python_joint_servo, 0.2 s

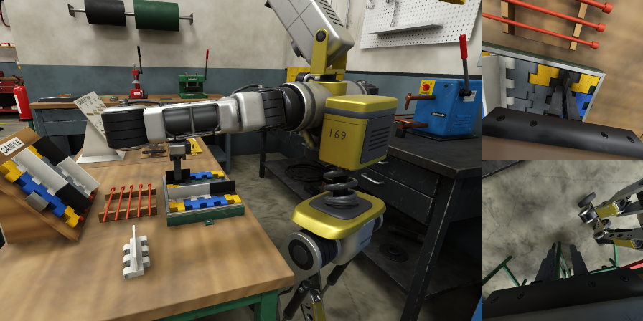R joints 86 64 -73 138 -81 100 9, 291 -215 152, 0 0 -100, -91 41 0, 28. L joints 73 78 -80 124 83 -85 116, 350 316 65, 3 -1 -100, 94 -34 3, 4. Torso joints 409. Base. Camera -410 651 412, 74 -58 -34, -61 -79 2
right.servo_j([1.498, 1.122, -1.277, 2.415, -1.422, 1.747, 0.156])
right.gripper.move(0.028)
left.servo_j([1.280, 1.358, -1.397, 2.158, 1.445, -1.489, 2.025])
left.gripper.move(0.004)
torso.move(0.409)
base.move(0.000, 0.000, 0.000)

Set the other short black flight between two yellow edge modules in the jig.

left.servo_j([1.282, 1.338, -1.399, 2.144, 1.447, -1.515, 2.030])
left.gripper.move(0.000)
